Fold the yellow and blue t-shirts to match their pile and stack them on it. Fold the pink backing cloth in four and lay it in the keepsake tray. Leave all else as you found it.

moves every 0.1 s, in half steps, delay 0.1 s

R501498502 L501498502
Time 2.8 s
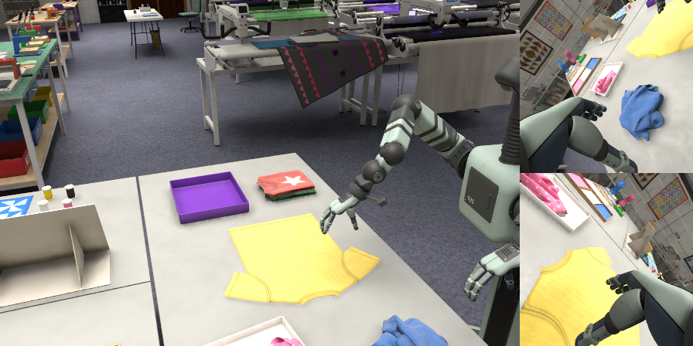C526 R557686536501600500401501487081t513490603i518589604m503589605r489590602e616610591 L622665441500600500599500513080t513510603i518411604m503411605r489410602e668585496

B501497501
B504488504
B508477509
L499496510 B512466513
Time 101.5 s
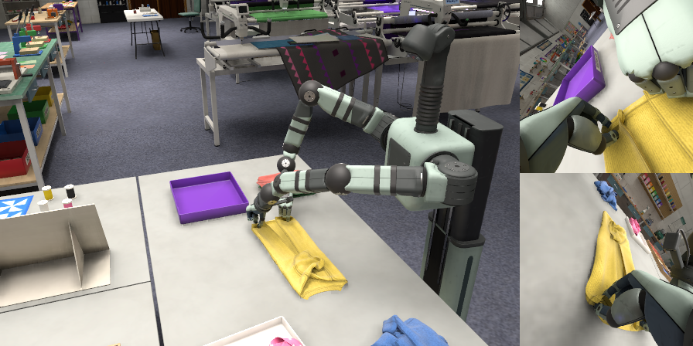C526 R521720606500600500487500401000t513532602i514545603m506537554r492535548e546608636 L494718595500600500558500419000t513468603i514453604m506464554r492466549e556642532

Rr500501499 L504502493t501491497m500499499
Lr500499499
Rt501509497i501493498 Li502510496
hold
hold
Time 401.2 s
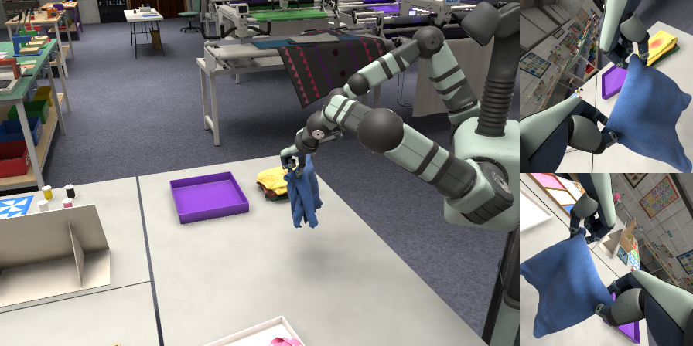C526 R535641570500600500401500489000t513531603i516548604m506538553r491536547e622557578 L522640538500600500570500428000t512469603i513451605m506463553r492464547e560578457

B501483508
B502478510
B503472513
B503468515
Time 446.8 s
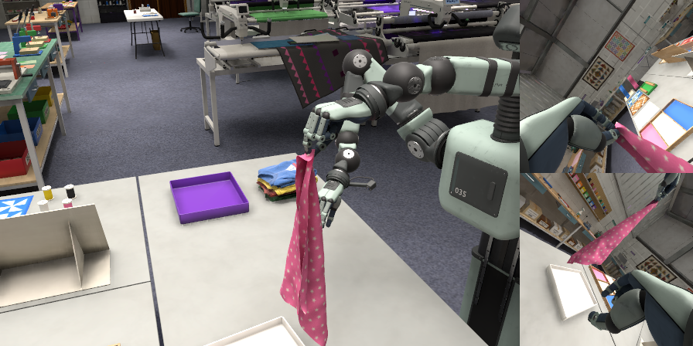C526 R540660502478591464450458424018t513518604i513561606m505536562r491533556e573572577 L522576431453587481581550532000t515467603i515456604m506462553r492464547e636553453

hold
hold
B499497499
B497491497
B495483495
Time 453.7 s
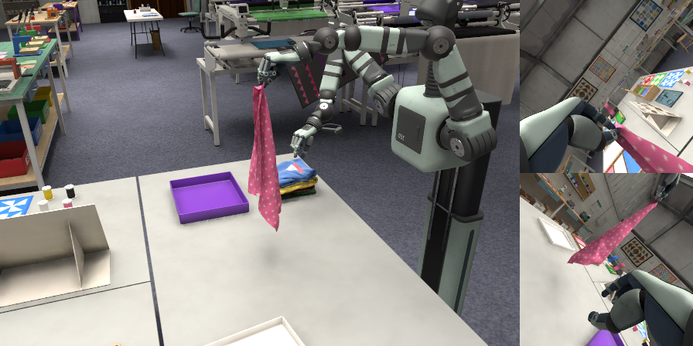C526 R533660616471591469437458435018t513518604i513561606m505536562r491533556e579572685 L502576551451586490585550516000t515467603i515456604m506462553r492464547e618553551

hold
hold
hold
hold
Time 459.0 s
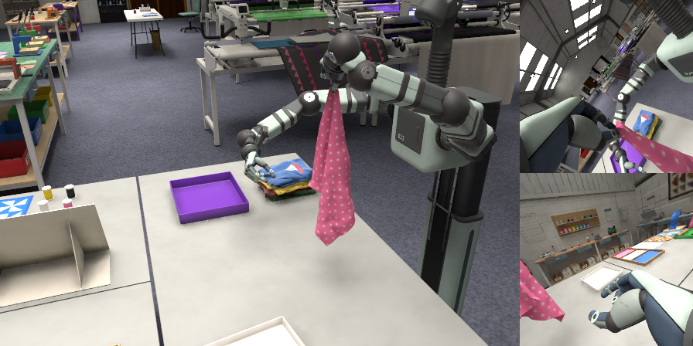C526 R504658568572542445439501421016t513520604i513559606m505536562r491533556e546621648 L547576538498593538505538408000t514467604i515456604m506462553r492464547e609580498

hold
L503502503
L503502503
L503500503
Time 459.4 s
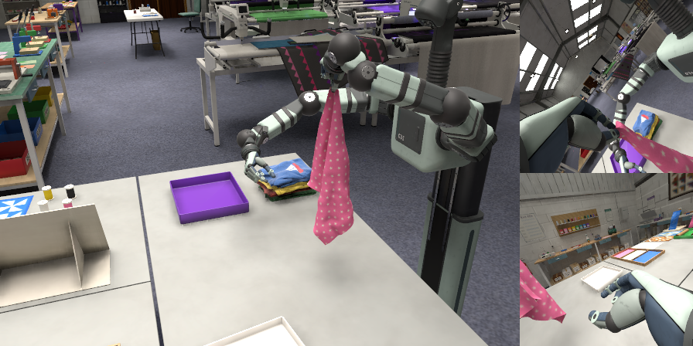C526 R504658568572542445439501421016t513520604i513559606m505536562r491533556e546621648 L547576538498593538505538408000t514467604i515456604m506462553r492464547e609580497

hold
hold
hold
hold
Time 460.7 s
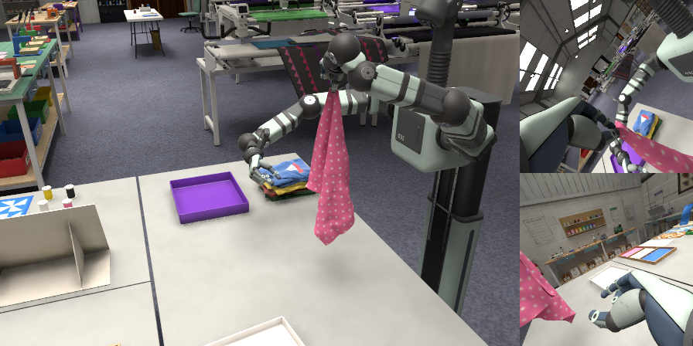C526 R509658563578537449445501416015t513520604i513558606m505536562r491533556e546624645 L547577538498593538505538408000t514467604i515456604m506462553r492464547e609580497

R531498482494490492500
R531500482496488493500i500499500
R529500482495488494500
R529500482496490493500
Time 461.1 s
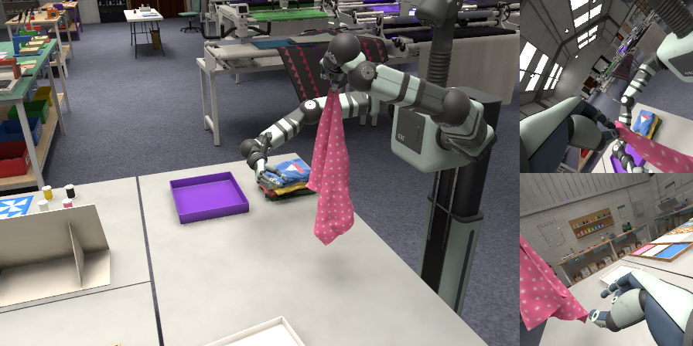C526 R516658559584530455453502412014t513521604i513558606m505536562r491533556e546628642 L547577538498593538505538408000t514467604i515456604m506462553r492464547e609580497

R529498482496490493500
R528498483496488493500i499499500
R529498482494488492500
R529500482495490494500t500501500
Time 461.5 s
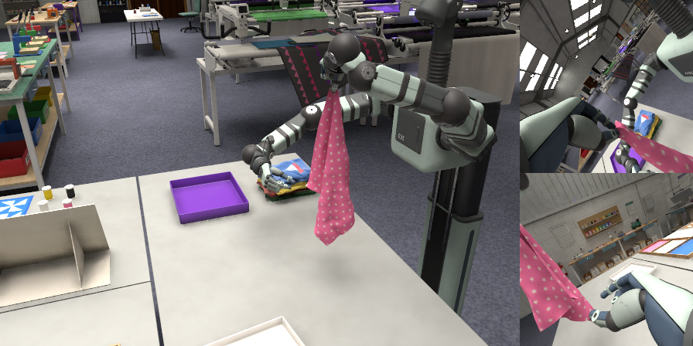C526 R521658555589524462460501408013t513521604i513558606m505536562r491533556e547632637 L547577538498593538505538408000t514467604i515456604m506462553r492464547e609580497

R520498489497494497500
hold
hold
hold
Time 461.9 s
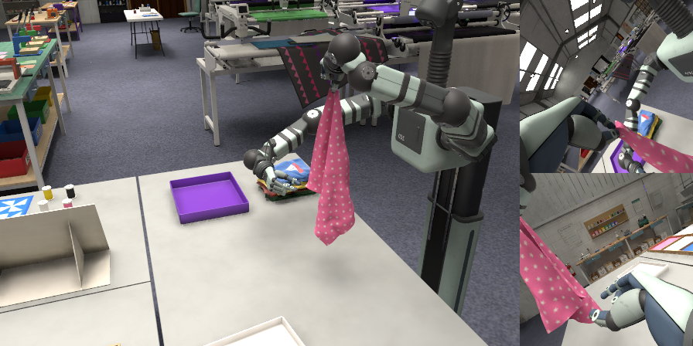C526 R525658552592520466465500406012t513522604i512557606m505536562r491533556e548634634 L547577538498593538505538408000t514467604i515456604m506462553r492464547e609580497

hold
hold
R505498504
hold
hold
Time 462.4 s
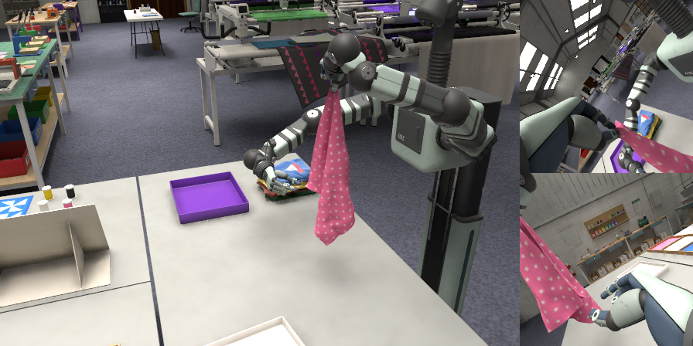C526 R525658552592520466465500406012t513522604i512557606m505536562r491533556e548634634 L547577538498593538505538408000t514467604i515456604m506462553r492464547e609580497

hold
R511500504
R520504504
R524504503
R525504501
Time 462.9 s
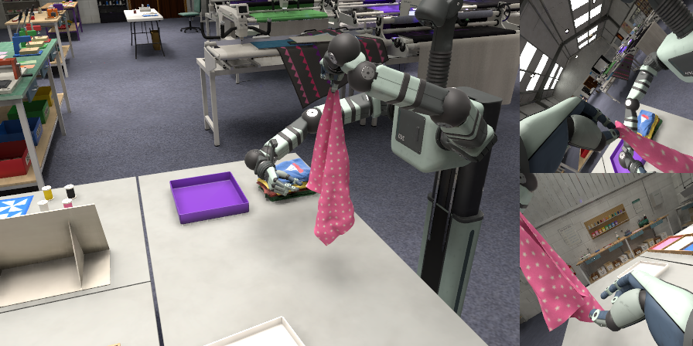C526 R526659553592520466465500406012t513522604i512557606m505536562r491533556e547633636 L547577538498593538505538408000t514467604i515456604m506462553r492464547e609580497

R523502501
R519500500
R517498499
R518498497
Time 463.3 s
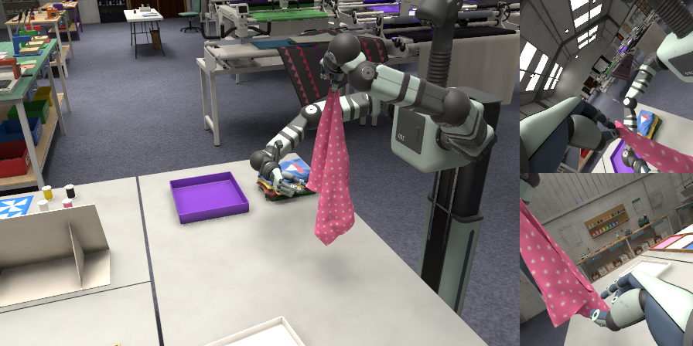C526 R530659552592520466465500406012t513522604i512557606m505536562r491533556e547631639 L547577538498593538505538408000t514467604i515456604m506462553r492464547e609580497

R518498495
R519498493
R516498495
R514498496
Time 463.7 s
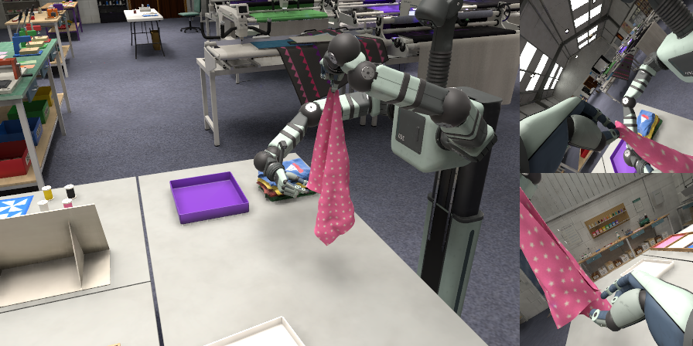C526 R534659551592520466465500406012t513522604i512557606m505536562r491533556e546629640 L547577538498593538505538408000t514467604i515456604m506462553r492464547e609580497

R513498498
R513496500
R513494500
R511494499
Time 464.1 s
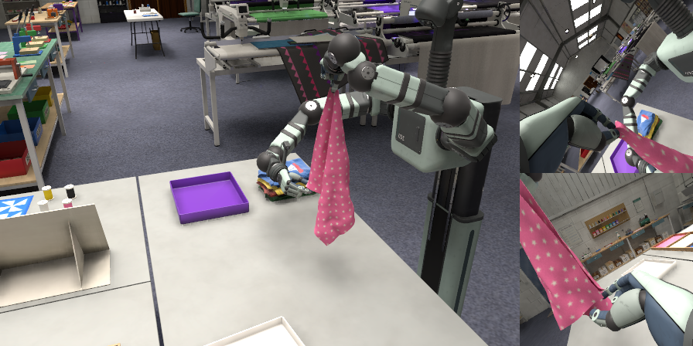C526 R536659550592520466465500406012t513522604i512557606m505536562r491533556e546627640 L547577538498593538505538408000t514467604i515456604m506462553r492464547e609580497

R508494500
R506494502
R504494501
hold
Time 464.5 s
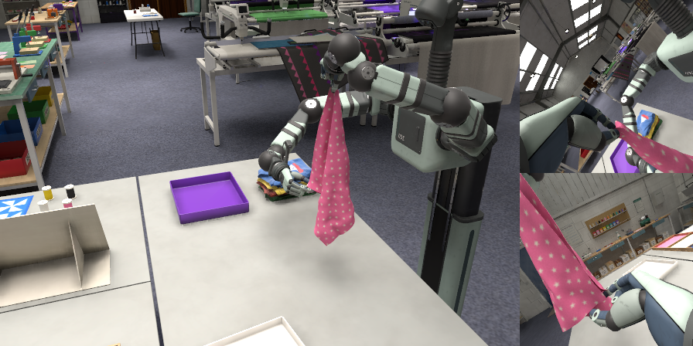C526 R537658549592520466465500406012t513522604i512557606m505536562r491533556e546626641 L547577538498593538505538408000t514467604i515456604m506462553r492464547e609580497

hold
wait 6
R502498501i500497499
R502498499t500505499i501493498m500500499r500501499
Rt499501500i500497500m500500501r500501500
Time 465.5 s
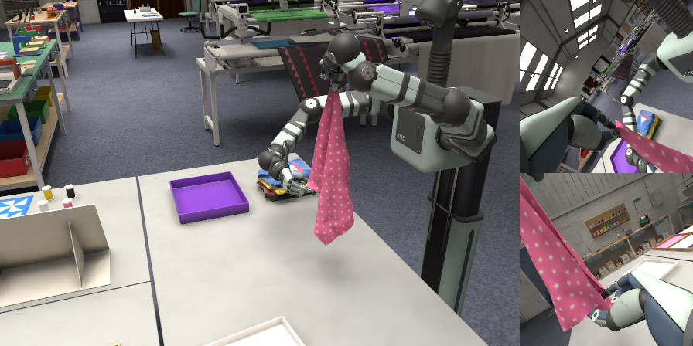C526 R537658549592520466465500406012t513522604i512557606m505536562r491533556e546626641 L547577538498593538505538408000t514467604i515456604m506462553r492464547e609580497

R502496499t499503500i500497500m500500501
R502496499t500503501
Rt500501500i500499500
R504498501t501505499i501494499m500500499r500500499
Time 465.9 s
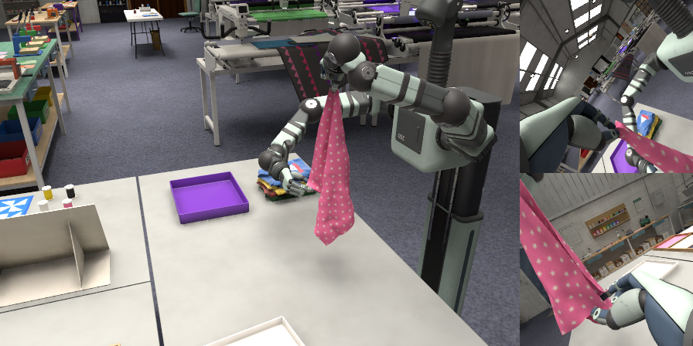C526 R537658548592520466465500406006t512525604i513552605m505536563r491534555e546626640 L547577538498593538505538408000t514467604i515456604m506462553r492464547e609580497

Rt500503500i500498501m500501500r500499500
R504500499t500502500i500499500
Rt500507498i500495498m500500499r500500499
Rt500499500i500499500m500499500r501500500
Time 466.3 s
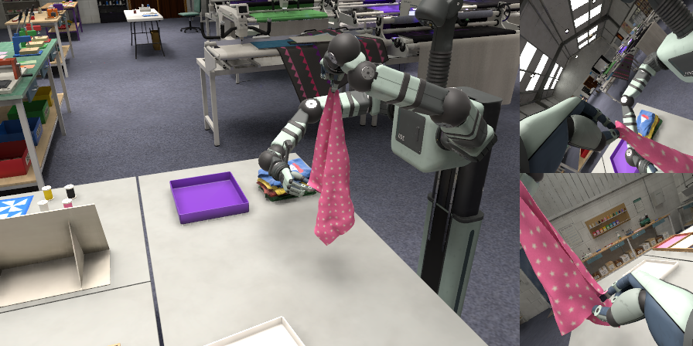C526 R537658548592520466465500406002t513529604i513549605m505537562r491534555e546626640 L547577538498593538505538408000t514467604i515456604m506462553r492464547e609580497

Rt500500501m500499500
R502498501t500498501i500502501r500500501
Rt500507498i501494498m500500499r500500499
Rt501513496i502488496m500500497r500500497
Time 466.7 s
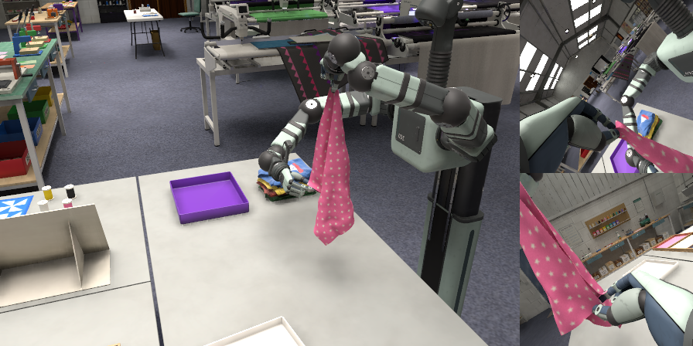C526 R537658548592520466465500406000t513530604i514548605m505536562r492534555e546626639 L547577538498593538505538408000t514467604i515456604m506462553r492464547e609580497

Rt500502501i500499501m500501500r500500501
Rt500497501r500500501
R504498501t500504499i500496499m500500501
Rt501511496i502488495m500500498r500500498
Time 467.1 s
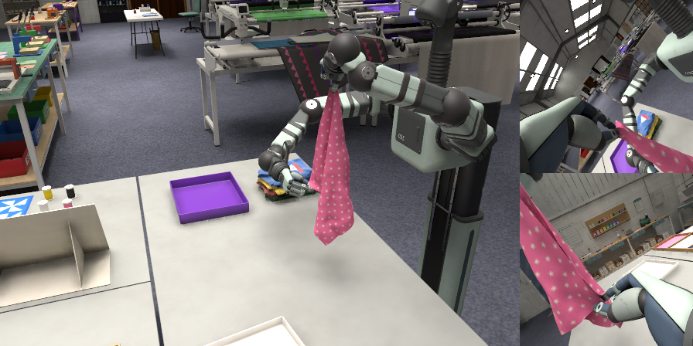C526 R537658548592520466465500406000t513532604i514546606m505537562r492534555e546626639 L547577538498593538505538408000t514467604i515456604m506462553r492464547e609580497

Rt501514495i502486494
Rm500500497r500500497
Rt501513495m500500497
Rr500500498
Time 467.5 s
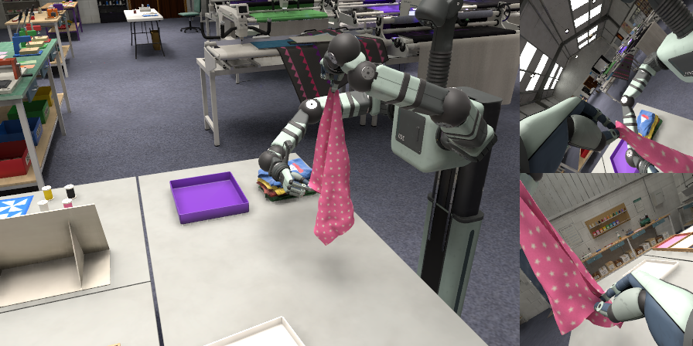C526 R537658547592520466465500406000t513535604i514543605m505537559r492534552e546626639 L547577538498593538505538408000t514467604i515456604m506462553r492464547e609580497

Rm500500497r500500498
Rr500500498
Rm500500498r500500498
Rm500500498r500500498
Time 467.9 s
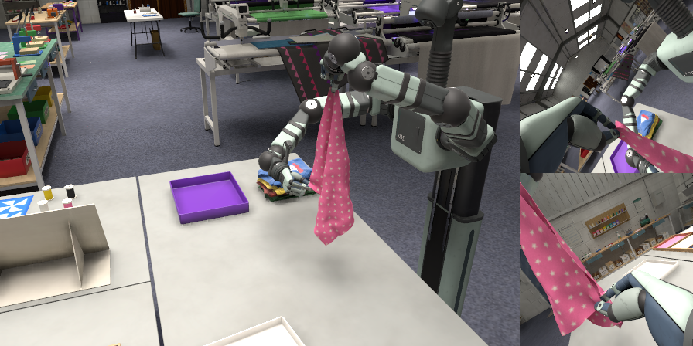C526 R537658547592520466465500406000t513535604i514542605m505537556r492534550e546626639 L547577538498593538505538408000t514467604i515456604m506462553r492464547e609580497

Rm500500498r500501498
hold
Rm500501498
Rr500501499
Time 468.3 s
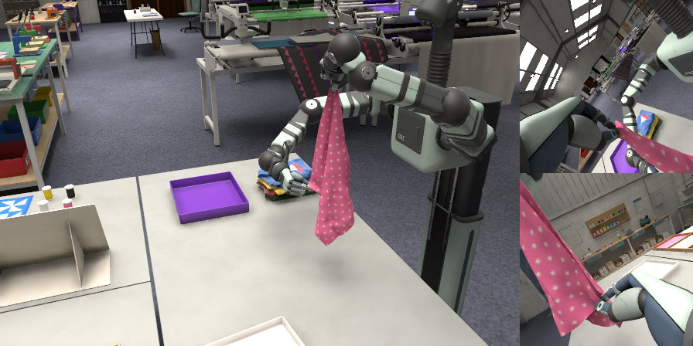C526 R537658547592520466465500406000t513535604i514543605m505537554r492535548e546626639 L547577538498593538505538408000t514467604i515456604m506462553r492464547e609580497

hold
hold
Rr500501499
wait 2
R504496514
R507494525
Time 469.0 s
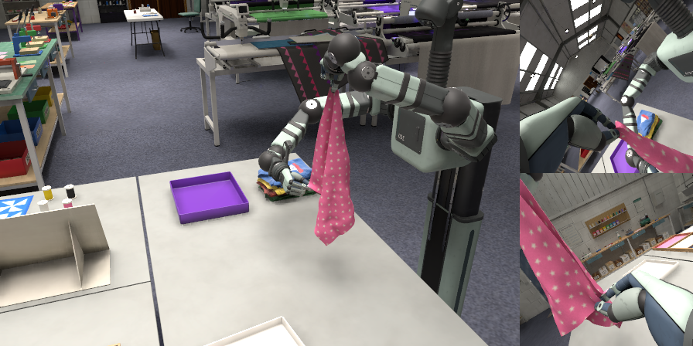C526 R537658548592520466465500406000t513535604i514543605m505538552r492536546e546626639 L547577538498593538505538408000t514467604i515456604m506462553r492464547e609580497

R508492530
R506492529
R506494527
R507494525
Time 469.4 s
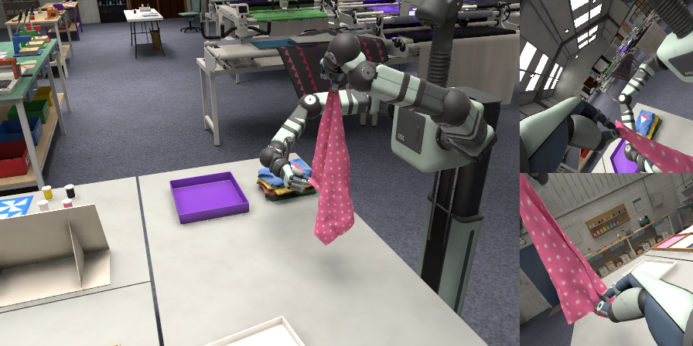C526 R538657554592520466465500406000t513535604i514543605m505538552r492536546e546623644 L547577538498593538505538408000t514467604i515456604m506462553r492464547e609580497

R507494525
R507494525
R505496516
R504498507
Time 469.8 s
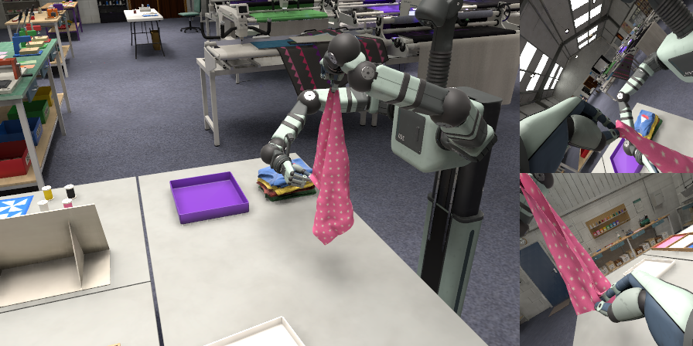C526 R539656558592520465465500406000t513535604i514543605m505538552r492536546e546620649 L547577538498593538505538408000t514467604i515456604m506462553r492464547e609580497

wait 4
R502498501
hold
hold
hold
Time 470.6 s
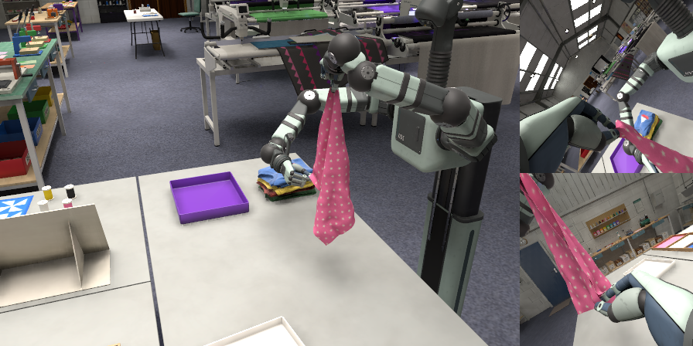C526 R539656559592520466465500406000t513535604i514543605m505538552r492536546e546620650 L547577538498593538505538408000t514467604i515456604m506462553r492464547e609580498

hold
R491492514503504509500 L495500496499492502500
R479484529507508517500 L488502492497484503500
R473478534506508521500 L488504490497482503500
R474478532506508521500 L488506490499482504500
